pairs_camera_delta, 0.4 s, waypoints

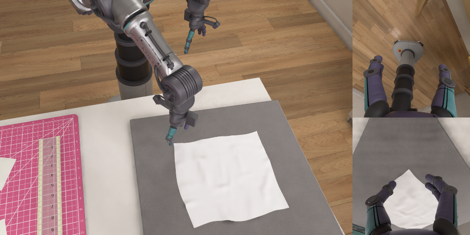R 4 37 709, -4 58 82, 52 -69 51, 45, tips 0 -30 96, 8 27 97, -8 27 97. L 56 -234 914, -3 58 82, -52 69 -51, 83, tips 0 50 96, 8 -49 97, -8 -49 97. Camera 1510, 3 -58 -82

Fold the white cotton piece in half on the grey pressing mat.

R: position x=+14 y=+25 z=-3 rotation rx=-0.2 ry=+0.1 rz=-0.1 grip=-1 thumb thumb_x=+0 thumb_y=+2 thumb_z=+0 index index_x=+0 index_y=+1 index_z=-1 middle middle_x=+0 middle_y=+1 middle_z=-1 | L: position x=+0 y=+0 z=+1
